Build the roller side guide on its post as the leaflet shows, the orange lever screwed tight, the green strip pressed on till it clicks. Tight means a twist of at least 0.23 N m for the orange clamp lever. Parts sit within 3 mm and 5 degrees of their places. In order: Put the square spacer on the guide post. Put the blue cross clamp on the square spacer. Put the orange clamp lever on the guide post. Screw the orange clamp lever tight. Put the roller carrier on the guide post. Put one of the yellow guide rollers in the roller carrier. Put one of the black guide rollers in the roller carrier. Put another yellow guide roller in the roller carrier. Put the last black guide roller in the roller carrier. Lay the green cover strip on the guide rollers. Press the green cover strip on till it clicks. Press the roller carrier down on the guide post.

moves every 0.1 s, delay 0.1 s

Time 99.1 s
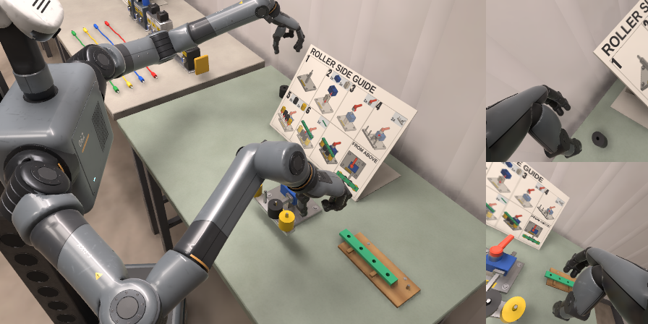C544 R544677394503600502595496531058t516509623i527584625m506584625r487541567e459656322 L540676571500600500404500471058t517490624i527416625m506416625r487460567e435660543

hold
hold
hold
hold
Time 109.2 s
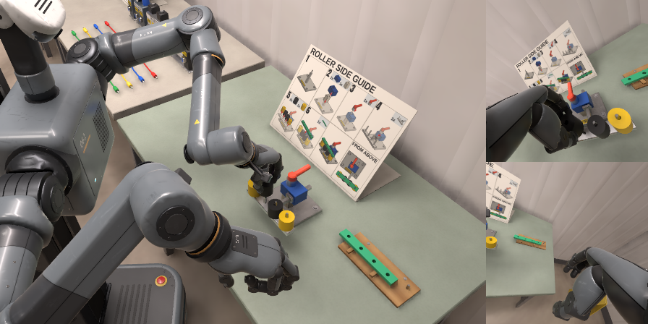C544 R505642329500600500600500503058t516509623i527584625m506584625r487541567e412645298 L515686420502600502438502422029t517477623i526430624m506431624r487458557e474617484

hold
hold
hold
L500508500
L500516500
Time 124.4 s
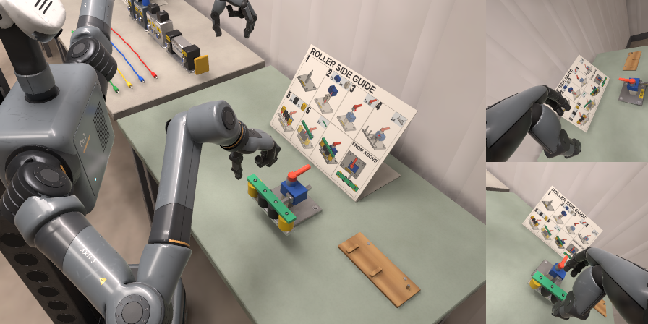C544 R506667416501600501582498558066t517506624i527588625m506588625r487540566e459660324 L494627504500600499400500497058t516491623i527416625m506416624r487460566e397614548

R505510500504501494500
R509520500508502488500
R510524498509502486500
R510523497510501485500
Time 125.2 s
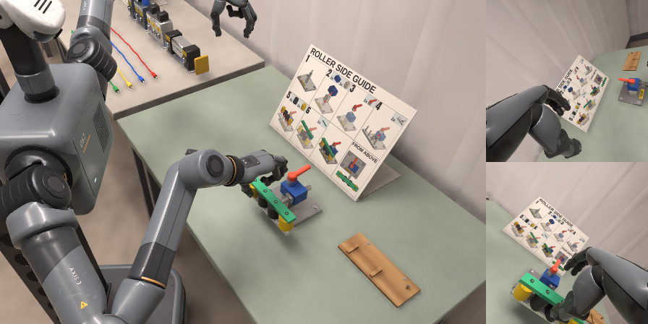C544 R514681416531593520578463551070t517503624i527590625m506590624r487540566e442675317 L494627504500600499400500497058t516491623i527416625m506416624r487460566e397614548

R506529501505501492500
R506531503
R507530504
R507527505e497510507
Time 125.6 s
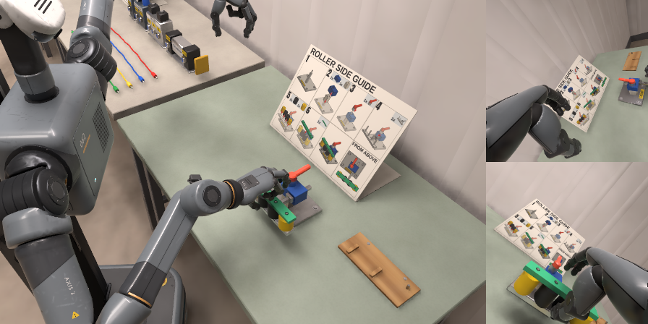C544 R517693416542587527573450547070t517503624i527590625m506590624r487540566e432686319 L494627504500600499400500497058t516491623i527416625m506416624r487460566e397614548

R504517503e499505504
R501506501
Rr500500502
hold
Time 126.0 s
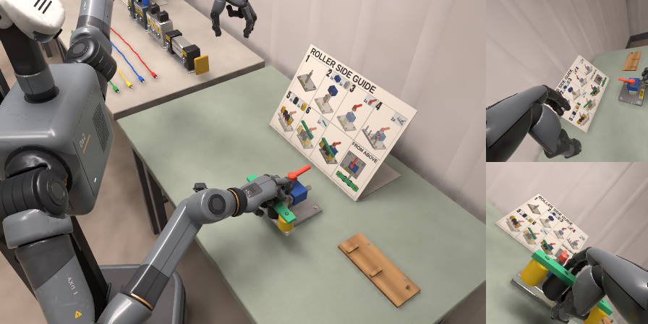C544 R519699418543586527572450547070t517503624i527590625m506590624r487541565e431689321 L494627504500600499400500497058t516491623i527416625m506416624r487460566e397614548

R501504500501500501500t500497500i500504500m500503500r500499502
R500501499503500497500t500495500i501505500m500505500r500499503
R500499498506500493500t500497500i500503500m500503500
R500498498508500491500t500495500i500505500m500505500
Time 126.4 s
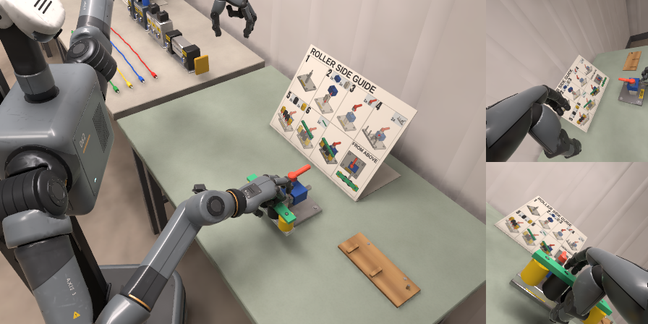C544 R519699417546584529570446546077t517500624i528594625m506594625r487540567e430690321 L494627504500600499400500497058t516491623i527416625m506416624r487460566e397614548

R500498499508500490500
R500499499505501493500
hold
R500500500501500500500
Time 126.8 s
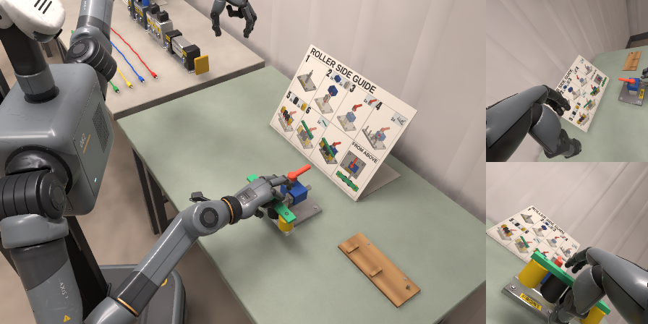C544 R519698417555576535564435541085t516496624i528598625m506598625r487540568e421697324 L494627504500600499400500497058t516491623i527416625m506416624r487460566e397614548

Rr500500499
hold
hold
R502499501
R504499502
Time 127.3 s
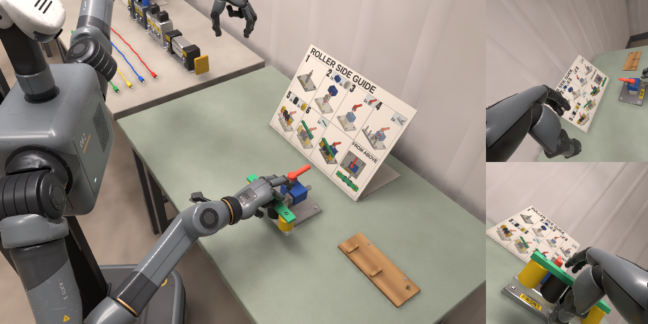C544 R519698417555576536564435541086t516496624i528598625m506598625r487540567e420697324 L494627504500600499400500497058t516491623i527416625m506416624r487460566e397614548

R505499503
R505500503
R504500502
R504500502
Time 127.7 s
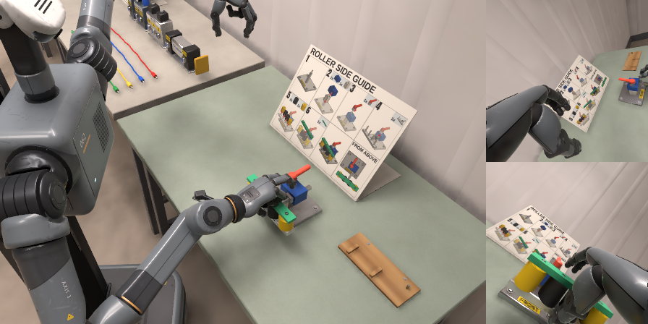C544 R521697418554576536564435541087t516494623i528598625m506598625r487540567e422697325 L494627504500600499400500497058t516491623i527416625m506416624r487460566e397614548

hold
R503501502t501504501
Rt501505501
Rt501506501
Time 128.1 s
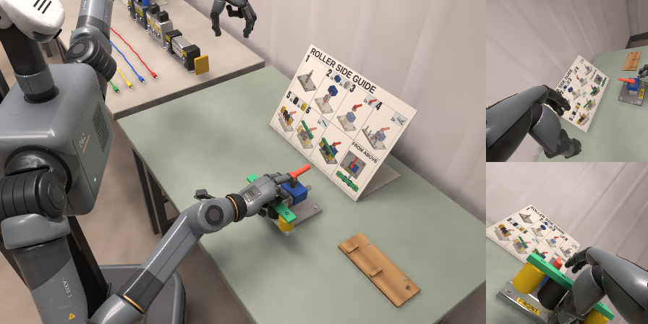C544 R522697419554576536564435541090t516491623i528598625m506598625r487540567e424697326 L494627504500600499400500497058t516491623i527416625m506416624r487460566e397614548

Rt501507501
Rt501508502
R501500501
R498500499t501509502
R495500497t501510502
R493497495
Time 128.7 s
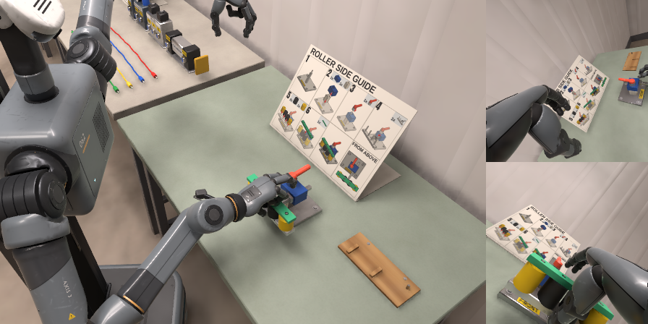C544 R521697418554576535564435541088t517494623i528598625m506598625r487540567e423697325 L494627504500600499400500497058t516491623i527416625m506416624r487460566e397614548

R492491495
R494480496499500501500
R497471497498500503500t499496499
R497468498497500505500t499495499
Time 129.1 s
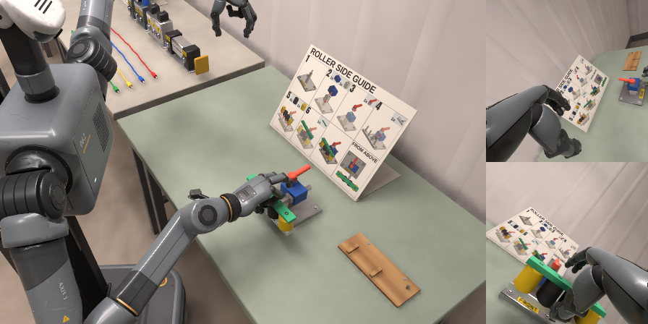C544 R518693417554576535564435541080t518501625i528598625m506598625r487540567e422695322 L494627504500600499400500497058t516491623i527416625m506416624r487460566e397614548

R495469499496500507500t499495499
R494472498493500510500
R492475498491500513500e534458488
R492477498490500515500t500499500
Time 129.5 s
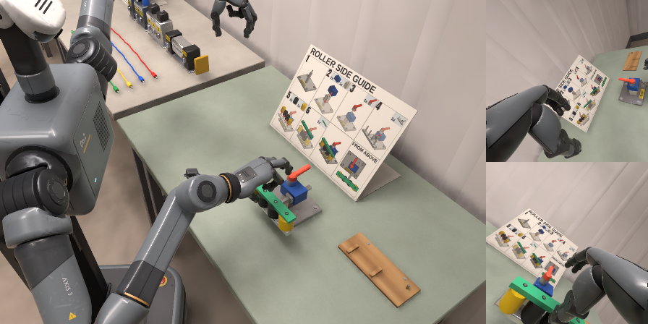C544 R516680416546584530571445545085t517496624i528598625m506598625r487540567e434682316 L494627504500600499400500497058t516491623i527416625m506416624r487460566e397614548

R492479497490500515500
R495486498494500509500
hold
R499499500500500501500
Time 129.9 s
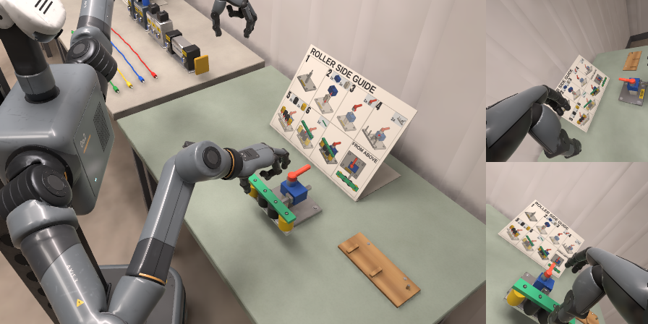C544 R513673414529594519579465550086t517495624i528598625m506598625r487540567e445668315 L494627504500600499400500497058t516491623i527416625m506416624r487460566e397614548

hold
hold
hold
hold
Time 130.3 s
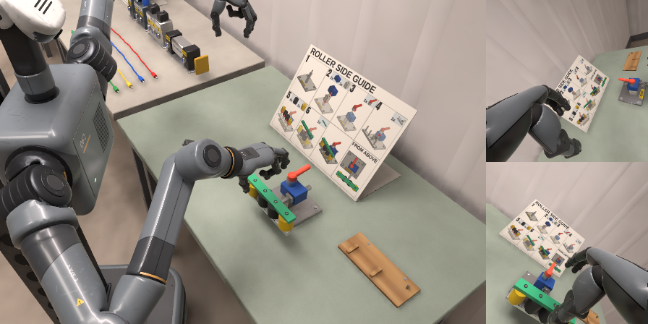C544 R512672414528594519580466550086t517495624i528598625m506598625r487540567e445668315 L494627504500600499400500497058t516491623i527416625m506416624r487460566e397614548

hold
hold
hold
hold
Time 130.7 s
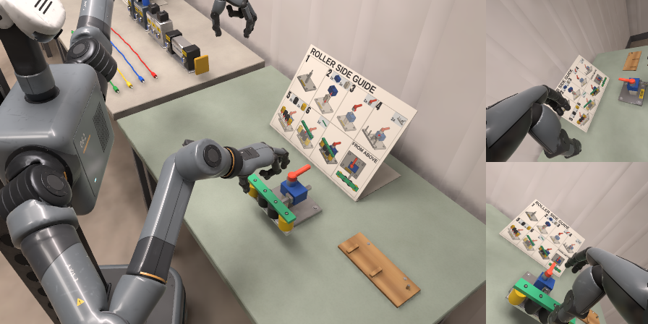C544 R513672414528594519580466550086t517495624i528598625m506598625r487540567e445668315 L494627504500600499400500497058t516491623i527416625m506416624r487460566e397614548

hold
hold
hold
hold
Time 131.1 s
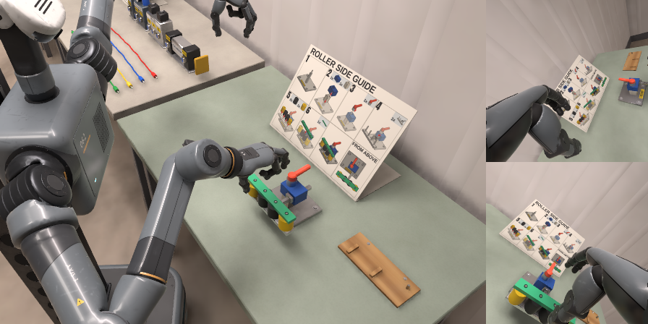C544 R513672414528594519580466550086t517495624i528598625m506598625r487540567e445668315 L494627504500600499400500497058t516491623i527416625m506416624r487460566e397614548

done
